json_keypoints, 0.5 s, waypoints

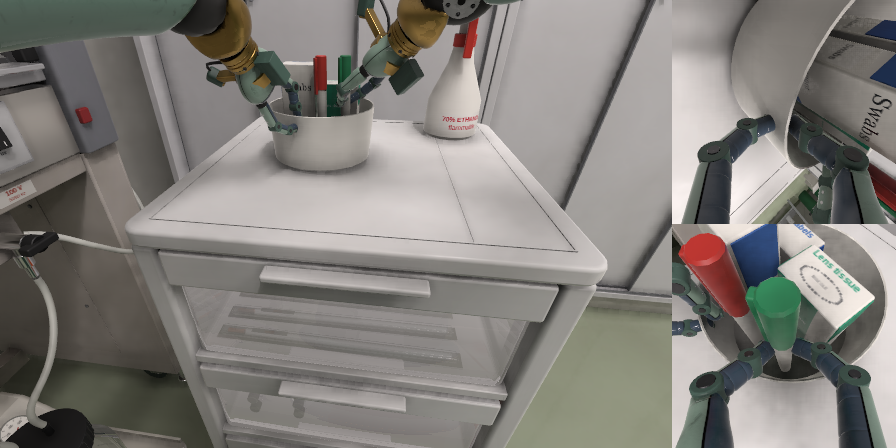R 449 -330 749, 74 10 -67, 15 -99 2, 8, tips 0 -10 96, 0 9 97. L 475 -266 728, 18 -64 -75, 34 -67 66, 4, tips 0 6 96, 0 -8 97. Camera 112 -56 838, 67 -51 -54, -60 -80 0
{"right": {"points": [360.2, -341.4, 829.1, 446.9, -316.2, 748.8, 451.0, -343.7, 749.5], "thumb": [0.0, -10.1, 95.8], "index": [0.0, 8.5, 96.6]}, "left": {"points": [453.6, -188.9, 817.1, 478.8, -274.0, 735.4, 470.6, -258.2, 719.9], "thumb": [0.0, 6.2, 96.3], "index": [0.0, -8.3, 96.6]}}

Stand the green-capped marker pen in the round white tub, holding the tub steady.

{"right": {"points": [360.3, -341.4, 829.1, 446.2, -311.3, 748.6, 451.8, -348.7, 749.6], "thumb": [0.0, -14.3, 95.9], "index": [0.0, 14.3, 96.7]}, "left": {"points": [453.8, -188.9, 816.7, 478.3, -272.8, 734.0, 471.4, -259.4, 720.8], "thumb": [0.0, 3.4, 95.4], "index": [0.0, -4.9, 95.5]}}
